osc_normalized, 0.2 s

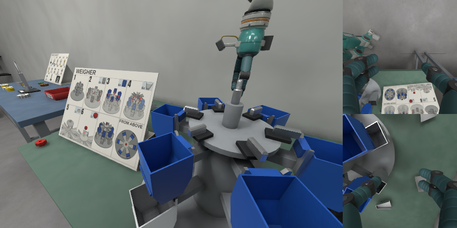R 478 -330 223, -1 0 -100, 75 -66 -1, 65, tips 0 -42 145, 12 41 147, -12 41 146. L 307 414 389, 0 0 -100, 80 60 0, 75, tips 0 47 145, 12 -45 147, -12 -45 147. Base. Head -18 26. Camera 195 -28 315, 86 -28 -44, -31 -95 0

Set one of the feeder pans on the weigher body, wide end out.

[-0.019, -0.269, -0.187, 0.004, 0.009, 0.057, -0.04, 0.000, 0.000, 0.000, 0.000, 0.000, 0.000, 0.000, 0.000, 0.000, 0.000, 0.000, 0.000, 0.000, 0.000, 0.000, -0.20, 0.000, 0.000, 0.000, 0.000, 0.000, 0.000, 0.000, 0.000, 0.000, 0.000, 0.000, 0.000, 0.000, 0.000]
